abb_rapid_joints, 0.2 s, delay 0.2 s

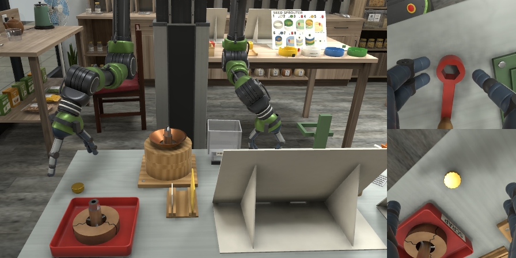R joints 10 8 96 -18 -68 -153, 562 -334 854, 0 -1 -100, -82 57 0, 126, tips 0 -76 146, 12 74 146, -12 75 147. L joints -1 -12 104 -40 -83 -112, 385 293 777, -11 5 -99, 38 93 0, 53, tips 0 35 145, 12 -35 146, -12 -35 147. Torso joints 656. Base. Camera 1419 -36 1356, -90 6 -43, 6 100 1
T_ROB_R: MoveAbsJ [9.7,7.6,96.4,-17.5,-67.6,-153.5], vmax, fine, tool0;
T_ROB_R: g_MoveTo 126.1;
T_ROB_R: Set_thumb [0.0,-75.7,145.6];
T_ROB_R: Set_index [11.5,74.4,146.5];
T_ROB_R: Set_middle [-11.5,74.5,146.7];
T_ROB_L: MoveAbsJ [-0.8,-12.2,104.3,-39.7,-83.1,-112.0], vmax, fine, tool0;
T_ROB_L: g_MoveTo 53.1;
T_ROB_L: Set_thumb [0.0,35.4,145.4];
T_ROB_L: Set_index [11.5,-34.7,146.5];
T_ROB_L: Set_middle [-11.5,-34.9,146.5];
Set_torso [656.4];
Set_base [0.0,0.0,0.0];

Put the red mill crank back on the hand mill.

T_ROB_R: Set_thumb [0.0,-75.6,145.6];
T_ROB_R: Set_index [11.5,74.3,146.6];
T_ROB_R: Set_middle [-11.5,74.5,146.8];
T_ROB_L: MoveAbsJ [-0.6,-12.2,102.3,-39.9,-81.3,-110.8], vmax, fine, tool0;
T_ROB_L: g_MoveTo 51.8;
T_ROB_L: Set_thumb [0.0,35.8,145.3];
T_ROB_L: Set_index [11.5,-34.4,146.5];
T_ROB_L: Set_middle [-11.5,-34.2,146.5];
